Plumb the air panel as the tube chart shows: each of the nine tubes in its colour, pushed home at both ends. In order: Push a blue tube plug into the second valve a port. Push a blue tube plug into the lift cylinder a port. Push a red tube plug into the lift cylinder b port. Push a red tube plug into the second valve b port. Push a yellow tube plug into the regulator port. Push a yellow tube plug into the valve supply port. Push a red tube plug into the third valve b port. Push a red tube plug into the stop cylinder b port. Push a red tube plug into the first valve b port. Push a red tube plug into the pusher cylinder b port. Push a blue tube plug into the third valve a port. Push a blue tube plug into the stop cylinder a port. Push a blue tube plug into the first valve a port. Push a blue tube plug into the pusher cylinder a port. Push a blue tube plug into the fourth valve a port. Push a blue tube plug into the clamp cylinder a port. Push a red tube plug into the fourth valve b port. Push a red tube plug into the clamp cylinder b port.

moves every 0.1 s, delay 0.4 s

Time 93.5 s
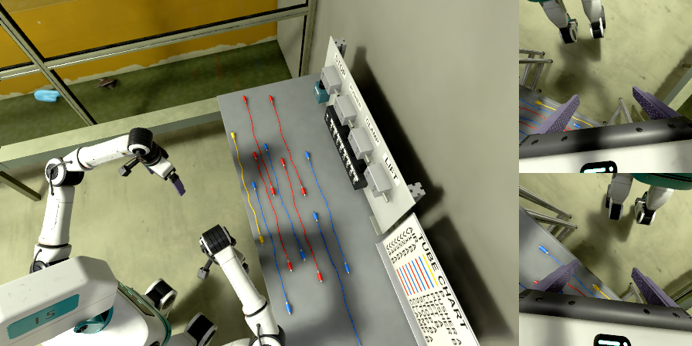C564 R464780308498600500421498561128e498745247 L413764371501600499420502559128e344728364

hold
B502500502
B507500509
B513500518
B520501527
R500500501 B527501536
L499501501 B533501544
B538501551
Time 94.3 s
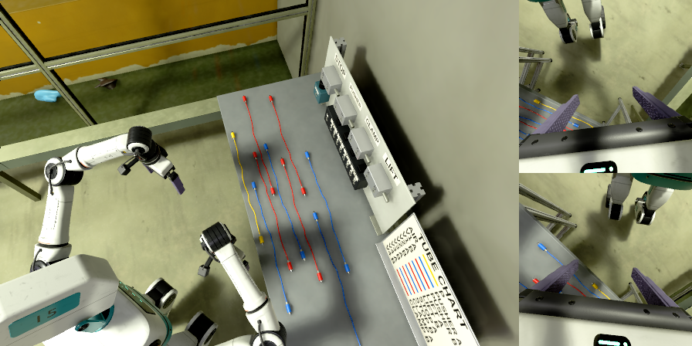C564 R464780312498600501419498558128e500745253 L411764374501600499418501557128e343728366

B543502557
R499500501 B547503563
L499500501 B551504569
B554504573
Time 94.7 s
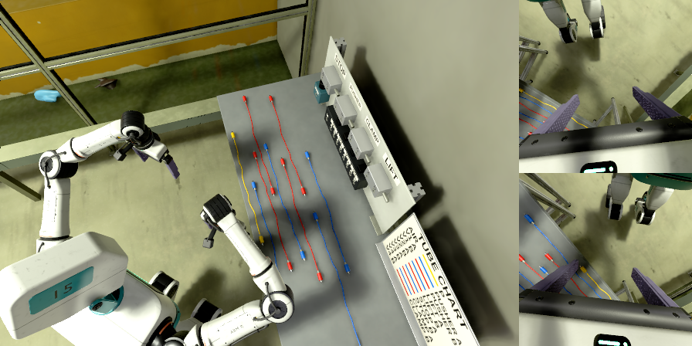C564 R463780332498600500413498549128e505745272 L404764388501600499412501548128e338728371

B556504576
B558504578
B559504579
B559504580
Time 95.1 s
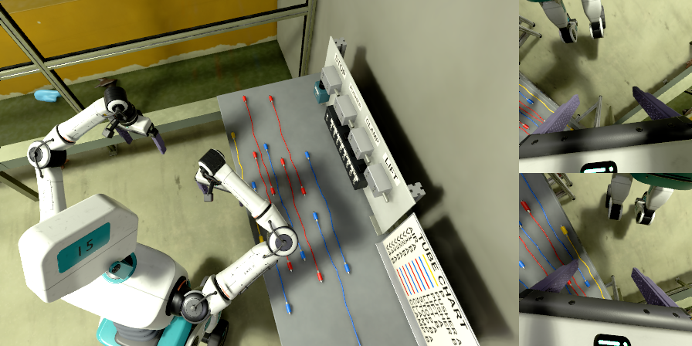C564 R454780373498600500404498528128e508744329 L384764413501600499404502526128e322728382

B558504579
R499500500 B557504577
B555504574
B552504570
